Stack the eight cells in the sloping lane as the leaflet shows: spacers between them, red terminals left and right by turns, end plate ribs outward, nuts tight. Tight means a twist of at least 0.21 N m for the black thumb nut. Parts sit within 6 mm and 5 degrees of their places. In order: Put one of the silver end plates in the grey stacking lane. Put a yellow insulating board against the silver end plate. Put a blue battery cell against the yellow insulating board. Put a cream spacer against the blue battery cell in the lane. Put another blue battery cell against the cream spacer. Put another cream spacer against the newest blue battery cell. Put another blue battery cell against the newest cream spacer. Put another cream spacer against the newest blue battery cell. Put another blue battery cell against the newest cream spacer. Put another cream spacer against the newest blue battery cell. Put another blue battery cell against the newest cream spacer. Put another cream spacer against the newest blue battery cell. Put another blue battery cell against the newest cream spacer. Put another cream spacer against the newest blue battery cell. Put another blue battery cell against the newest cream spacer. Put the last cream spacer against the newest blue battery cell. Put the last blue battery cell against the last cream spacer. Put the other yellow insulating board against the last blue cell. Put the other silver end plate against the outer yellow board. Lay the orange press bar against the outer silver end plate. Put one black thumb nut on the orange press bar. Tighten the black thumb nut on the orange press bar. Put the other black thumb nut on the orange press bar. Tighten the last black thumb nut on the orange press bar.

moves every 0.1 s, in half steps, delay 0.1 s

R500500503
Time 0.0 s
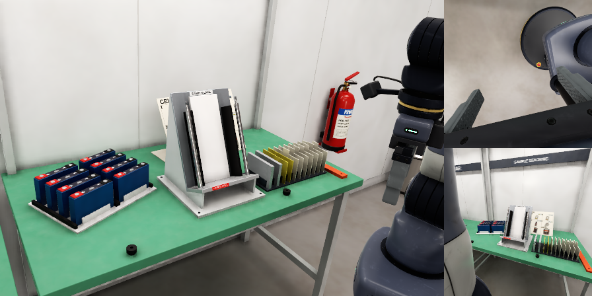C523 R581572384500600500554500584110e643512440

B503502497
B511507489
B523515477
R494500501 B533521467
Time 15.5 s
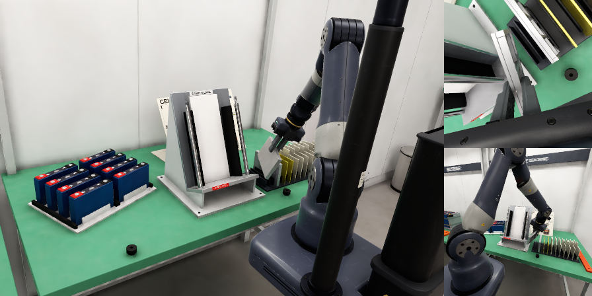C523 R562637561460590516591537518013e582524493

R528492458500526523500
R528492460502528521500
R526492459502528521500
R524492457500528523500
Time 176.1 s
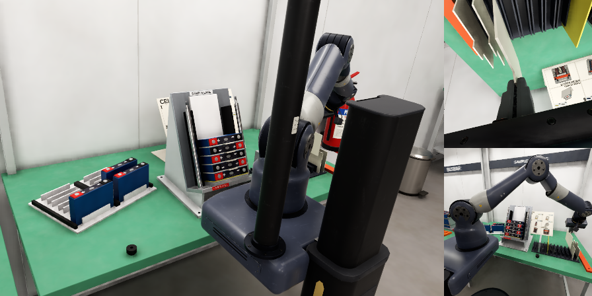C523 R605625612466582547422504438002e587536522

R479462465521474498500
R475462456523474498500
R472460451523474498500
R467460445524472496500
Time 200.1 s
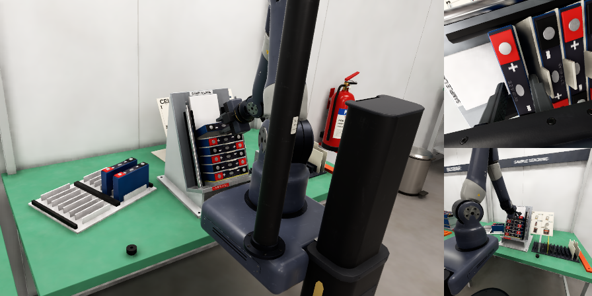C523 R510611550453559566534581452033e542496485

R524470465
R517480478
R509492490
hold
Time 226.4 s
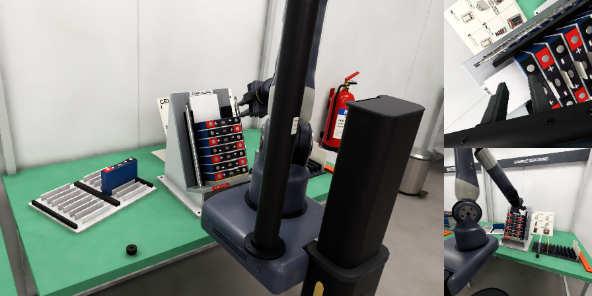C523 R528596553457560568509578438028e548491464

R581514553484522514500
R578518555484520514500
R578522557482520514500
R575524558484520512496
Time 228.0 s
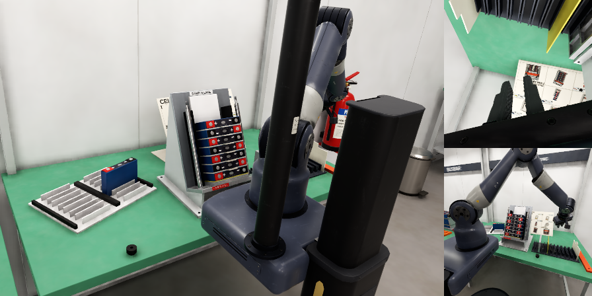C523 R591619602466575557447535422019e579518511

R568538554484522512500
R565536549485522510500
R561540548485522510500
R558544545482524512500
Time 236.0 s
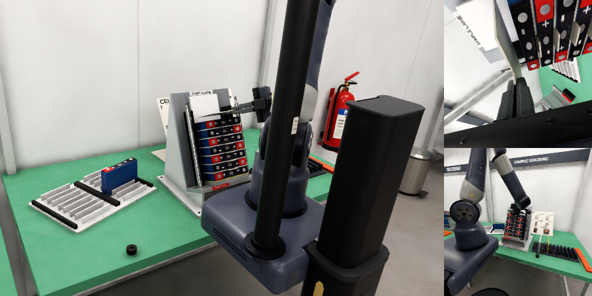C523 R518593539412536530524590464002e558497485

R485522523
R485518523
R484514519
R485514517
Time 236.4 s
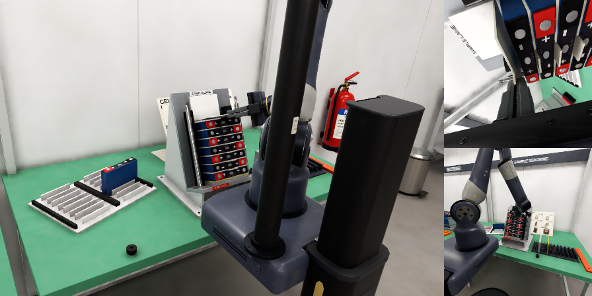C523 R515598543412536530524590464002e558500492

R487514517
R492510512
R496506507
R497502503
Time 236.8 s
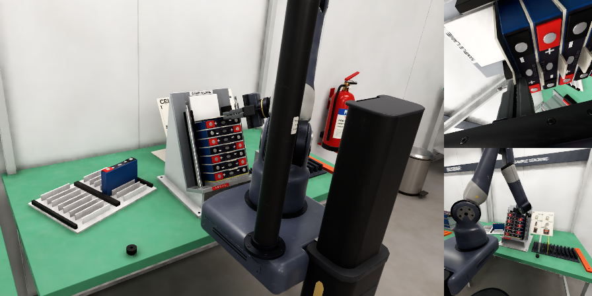C523 R512601547412536530524590464002e557502497

hold
hold
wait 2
R501498498502500499514
R501500498502500499508
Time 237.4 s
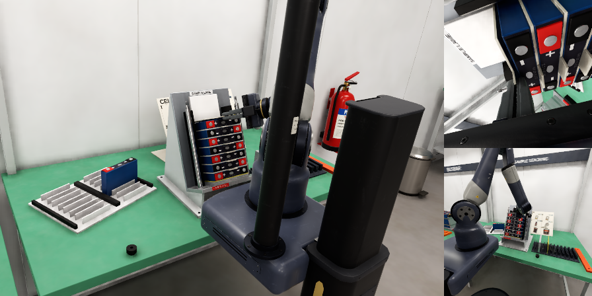C523 R511601548412536530524590464002e557503498

R500500500500500500500
hold
R501498498
R507494490
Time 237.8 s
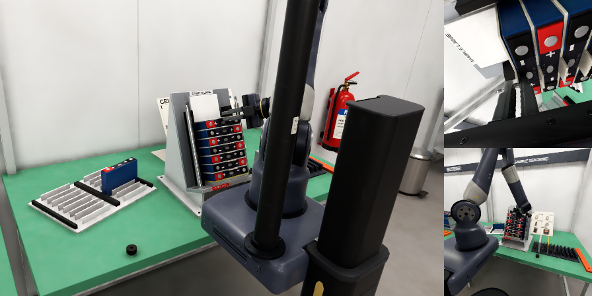C523 R511601548412536531525590465010e556502497

R514490481
R518486474
R518484472
R515488477
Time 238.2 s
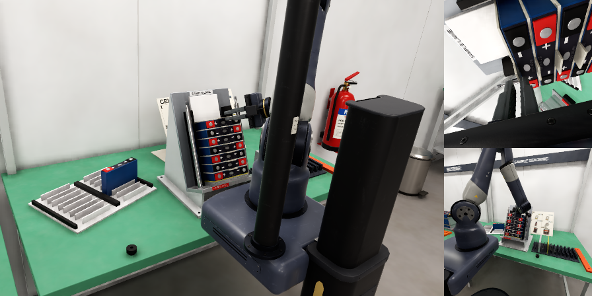C523 R514600544412536531525590465010e557501494

R508492486
R504496493
hold
R500500500
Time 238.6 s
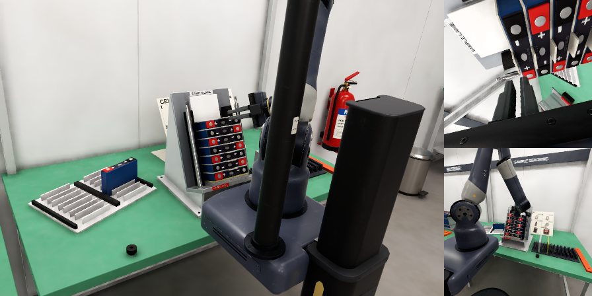C523 R516598541412536531525590465010e558499490

hold
hold
R501498496502496499500
R500496494505490495500
R499494489511482491500
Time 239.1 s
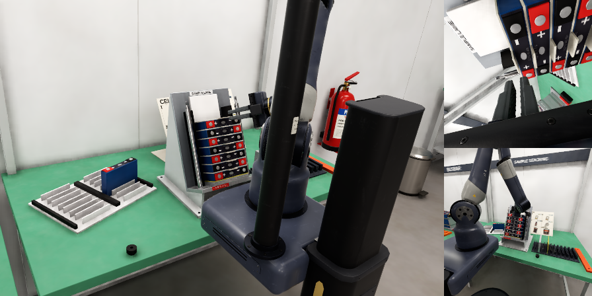C523 R516598540412537529526590466010e558499490

R498492485516476488500
R495492480516472486500
R489492478516470486500
R485490479518470486500
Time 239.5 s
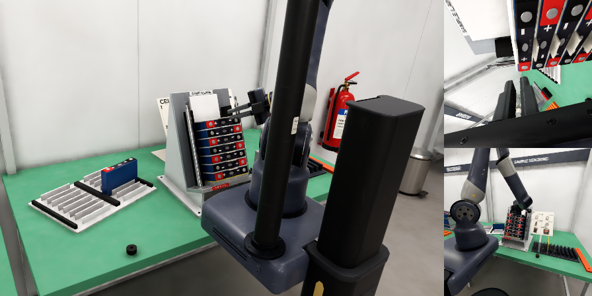C523 R515596537411542517540590482010e557498488

R483490481518470486504
R479490478518472486500
R475490477519470484504
R473490476518470486500
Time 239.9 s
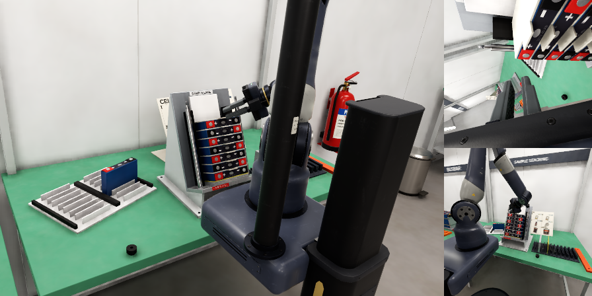C523 R511594532413550504550586505014e553496483

R470490479518470486504
R469490479518470486500
R467490478518470486504
R466492482518470488500
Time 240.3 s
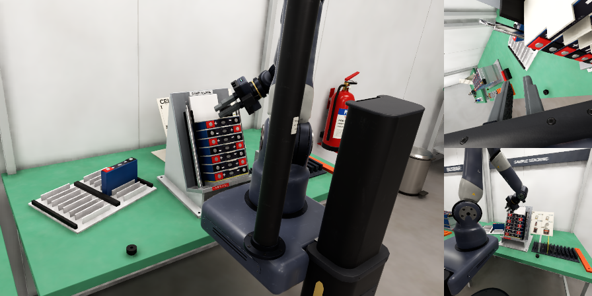C523 R505592528420559493555578529022e549494477

R464492486518470488503
R461492485518468488500
R461494485518470488504
R462496487518470488500
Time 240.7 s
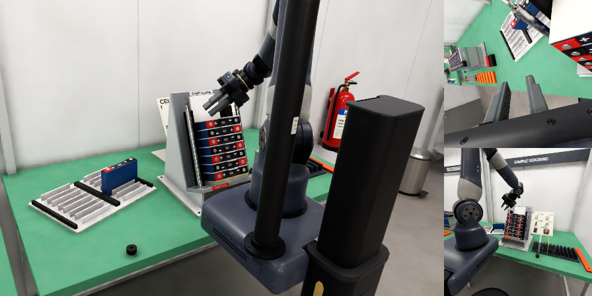C523 R496591524428568484553568551029e546493473

R460498489517470490504
R457500490517470490500
R457502492517470490504
R457502492517468490500
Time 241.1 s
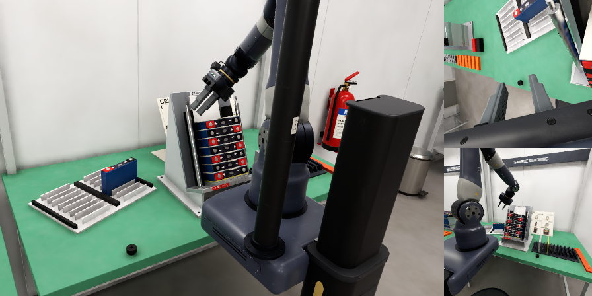C523 R487590522439576478544556571037e542493472

R456504494517468490503
R455508496517470490500
R455510498517470490504
R454514500517468492500
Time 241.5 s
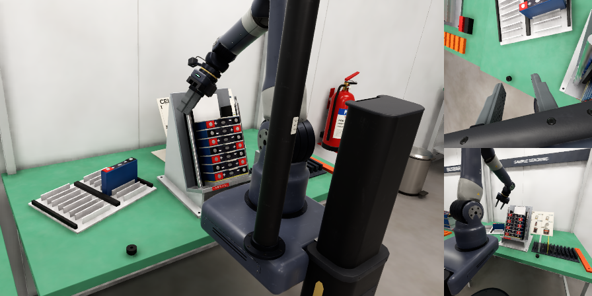C523 R477592521450583475529542586044e538493474

R454518502517468492500
R454522502517468492500
R453524504519468493500
R457530505517468492500
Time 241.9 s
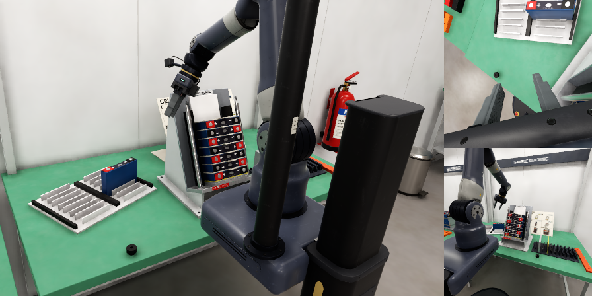C523 R467596521462589476509530595044e531496478

R457534507517468492500
R458536511517468492500
R456536515517468492500
R456538515514468494500
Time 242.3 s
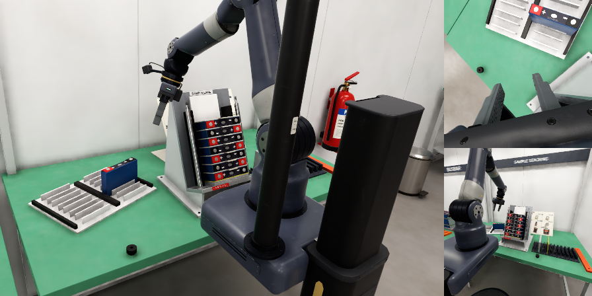C523 R457604523474594479486518597044e521500483

R456540515514468494500
R456544517514468494500
R455548521514466494500
R454552525514466494500
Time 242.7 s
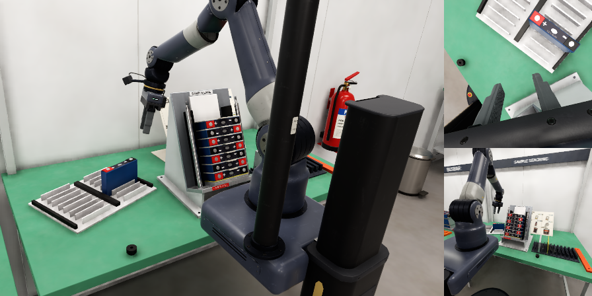C523 R447613527483597484463509592044e510507489

R454554525514466494500
R455556527512466495500
R457560529512464495500
R458562530512466495500
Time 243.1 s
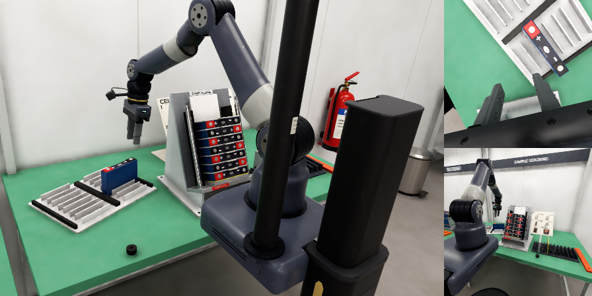C523 R436626532492599490440503580044e497517494

R459560528512466495500
R459558528512466495500
R462552525512470495500
R471540521509476496500
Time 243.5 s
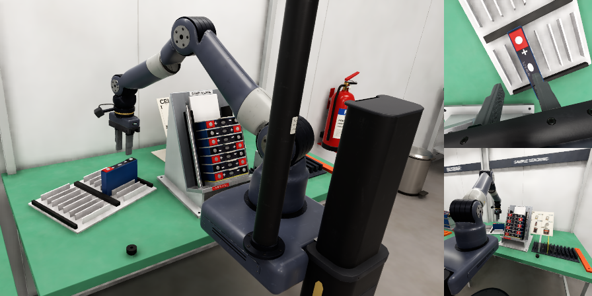C523 R427639539498600497422501563044e486531499

R482526514504484499500
R492510506502492501500
R499502502
hold
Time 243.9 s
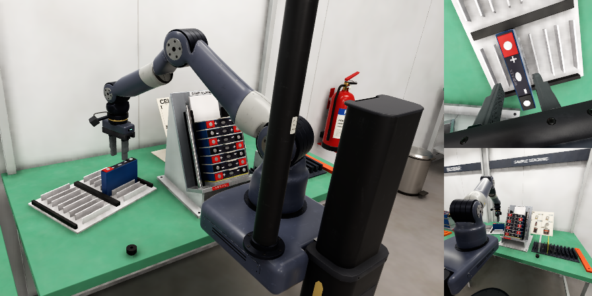C523 R423644541500600499416500554044e481539500

hold
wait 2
R504496499
hold
hold
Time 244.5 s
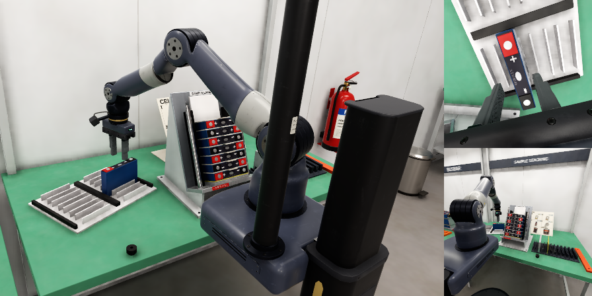C523 R423644541500600500416500554044e481539500

R502498499
hold
R502500499
R502510501
R502524501
R501536502
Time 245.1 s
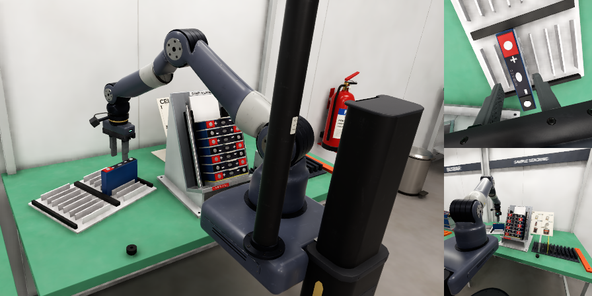C523 R423646541500600500416500554044e481539501

R504544501
R504544501
R504540501
R504528501
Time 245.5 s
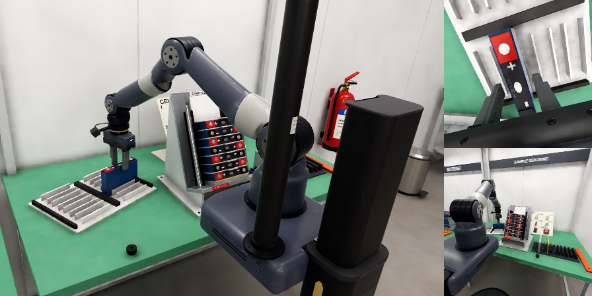C523 R423655542500600500416500554044e479545502

R502516501
R502506501
hold
hold
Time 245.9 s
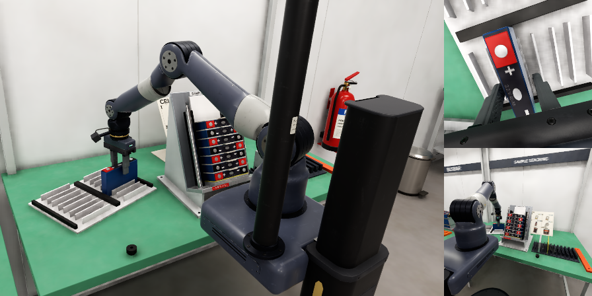C523 R423659542500600500416500554044e478548503

R502498499500500500460
R502498499500500500460
R502498499502500501461
hold
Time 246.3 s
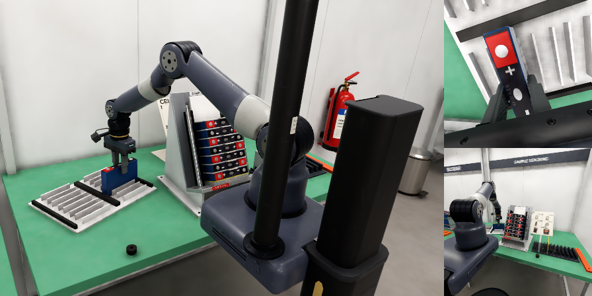C523 R424659542500600500416500554027e478548503

R502498499500500500500
hold
hold
hold
R502488499
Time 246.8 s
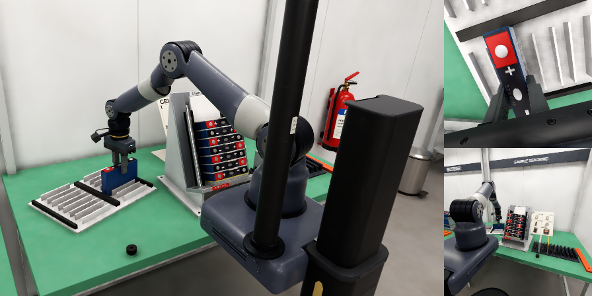C523 R424659542500600500416500554027e478548503

R502476499
R502454501
R502436501
R500426500
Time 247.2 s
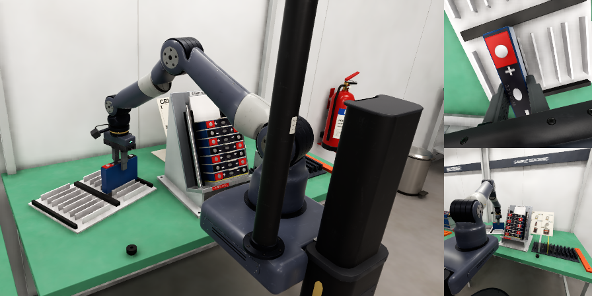C523 R424653542500600500416500554027e479545502

R501430498499504502500
R503438497497512503500
R509444496494520507500
R514446495493526510500
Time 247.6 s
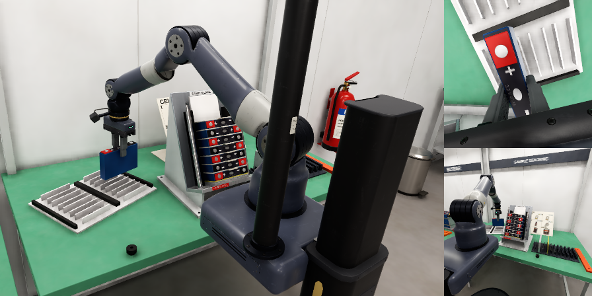C523 R424640541498600498419500559027e483537500

R516448494493530510500
R518450495491532510500
R519450493490534512500
R521450491490534512500
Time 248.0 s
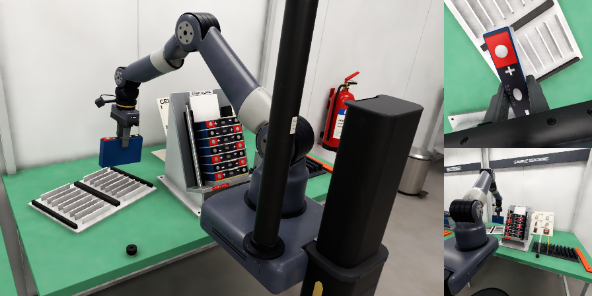C523 R427631540490599494435498576027e489529499

R524450490490534512500
R526450489490532512500
R530452490490532512500
R532450488489534511500
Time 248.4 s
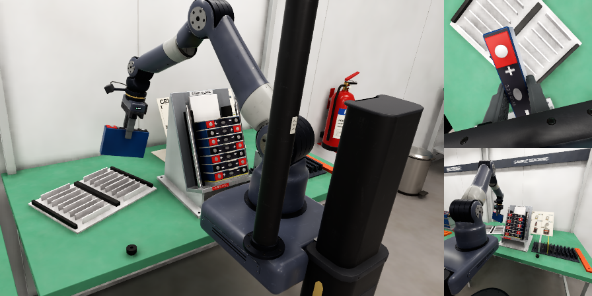C523 R431621538479597491457499590027e497519497

R532450488489532511500
R534450489488532513500
R537452487488532513500
R538452490488532513500
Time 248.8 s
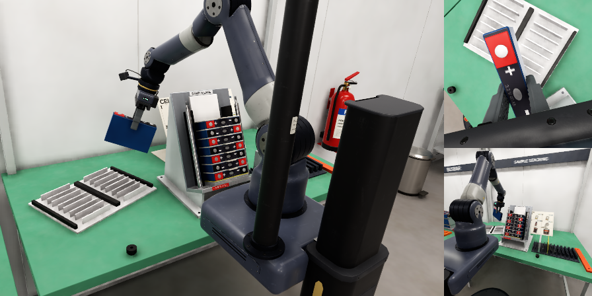C523 R438612535467594489480505598027e506510493

R540450490488532513500
R541452493488532513500
R540454490488532513500
R540456492487532515500
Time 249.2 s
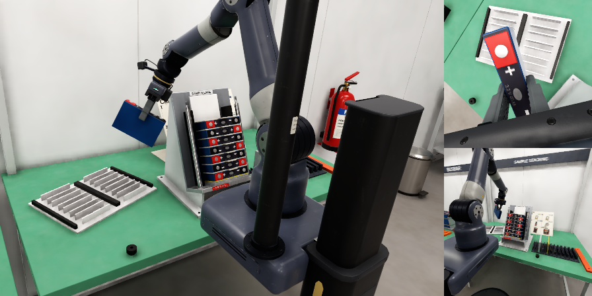C523 R446603533456589490504513599027e517503488

R541454493487532515500
R543456493487530515500
R543456493489530516500
R545458496489532516500
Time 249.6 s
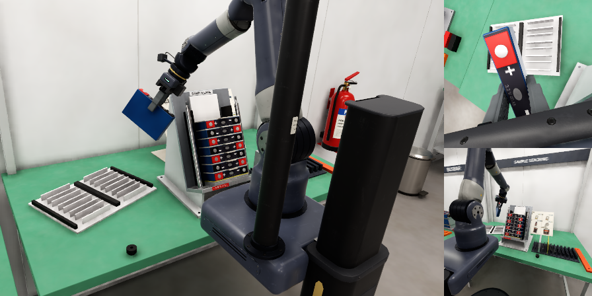C523 R455594532445583494525523594027e527497481

R545460496488532513500
R544464498487530515500
R546464500489530516500
R544466500489532516500
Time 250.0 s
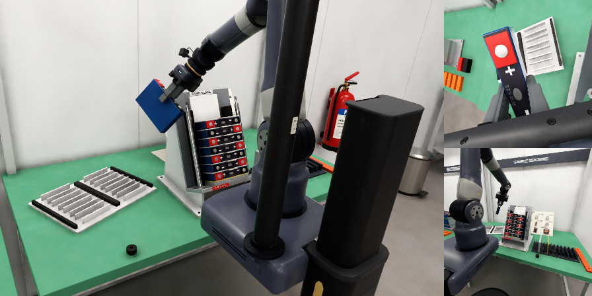C523 R464587532436577502544535583027e536493472

R544466500487532515500
R546466500487532515500
R546466500487532517500
R544470500489530518500
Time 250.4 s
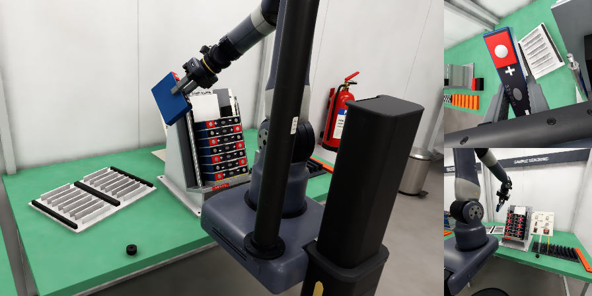C523 R473580532430570512558547567027e543491463

R543474502489530516500
R543476502489532516500
R543478504487532517500
R541482503487530515500
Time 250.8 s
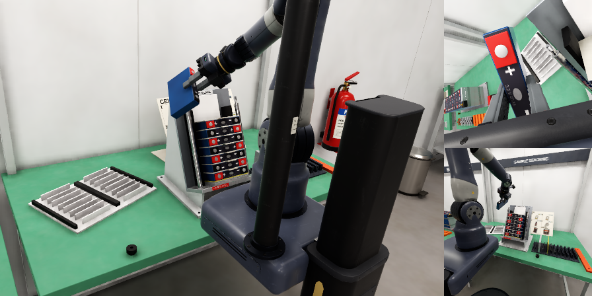C523 R482576532426564523566559547027e547491454

R540488505489530516500
R538492506489532516500
R537494508487532515500
R537498510487532515500
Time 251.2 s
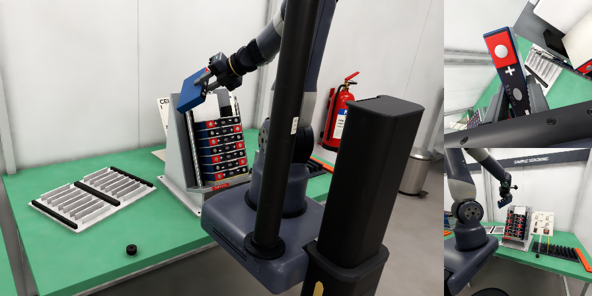C523 R491574534427559535567570525027e549491447

R536504512489532516500
R534508512490532514500
R535510510488532513500
R536512512488532513500
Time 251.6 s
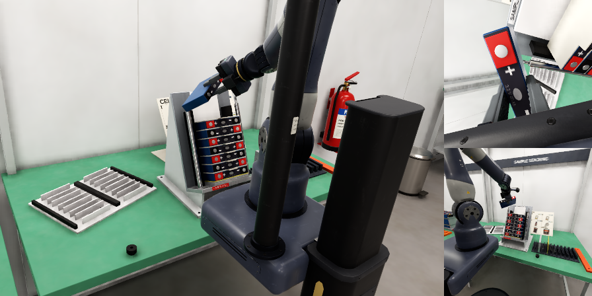C523 R498576536431555547563577501027e549491443

R536514514488530513500
R535518516486532513500
R533518517489532511500
R531520517489532511500
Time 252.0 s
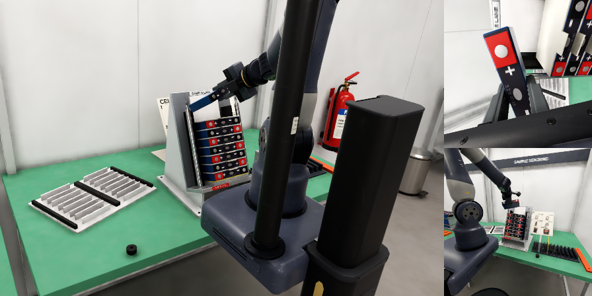C523 R505581540439555557554581478027e548491444

R531520517488530513500
R528522518486530513500
R524520517487528511500
R518514511492522508500
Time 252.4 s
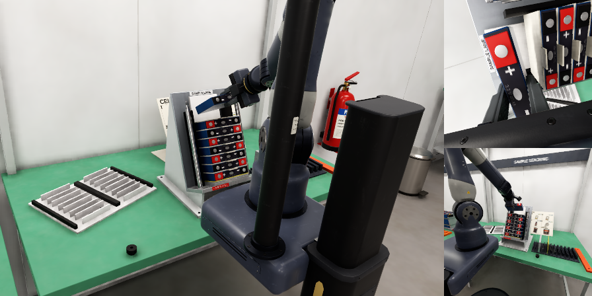C523 R512586544449558564540582458027e548491448

R511506505496514505500
R506500502
R502496501501502502500
hold
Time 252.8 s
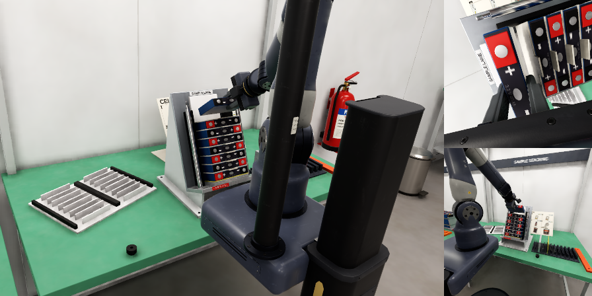C523 R513588545454559566534581452027e548491450

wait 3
R500494500
R500494500504500501500
R500494500
hold
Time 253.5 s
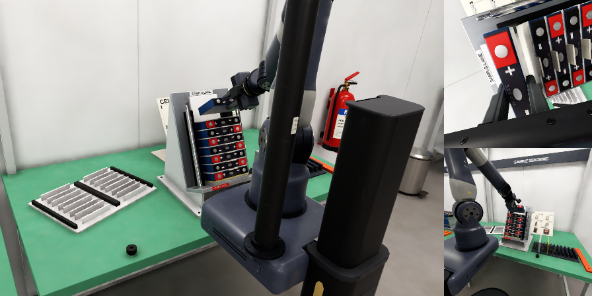C523 R513588545454558567534581452027e548491451

hold
R499500504
R496506507501500502500
R490516512
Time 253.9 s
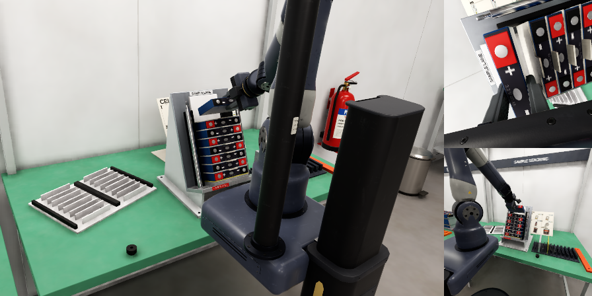C523 R513589546454558567534581452027e548491452

R487520515
R486520519501498502500
R486516519
R486514519
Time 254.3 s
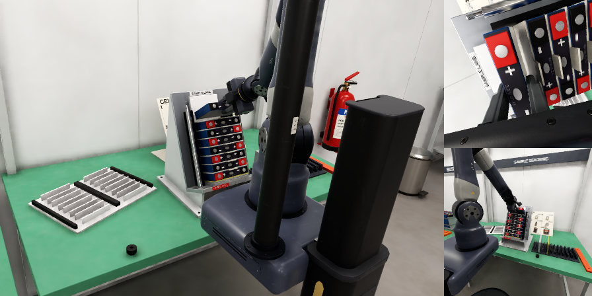C523 R510594550453558566533581452027e546491461

R486512519
R487510517
R487510515
R490506512
